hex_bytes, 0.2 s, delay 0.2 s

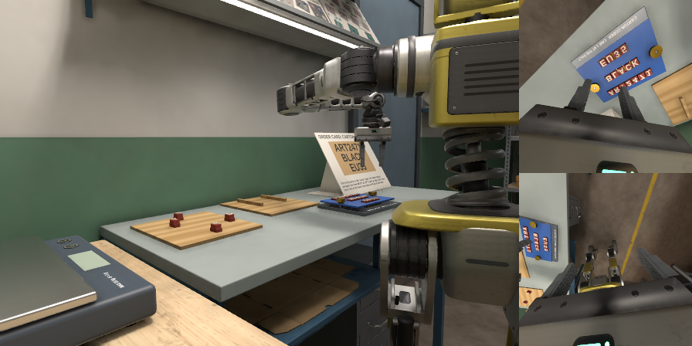R 684 -147 939, 0 100 0, 93 0 -38, 110. L 380 75 1100, 0 100 1, -99 0 11, 50. Base. Camera 227, 0 9 100, 100 2 0

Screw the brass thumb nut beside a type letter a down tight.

8008008008008008000008008008008008008008AF800800800
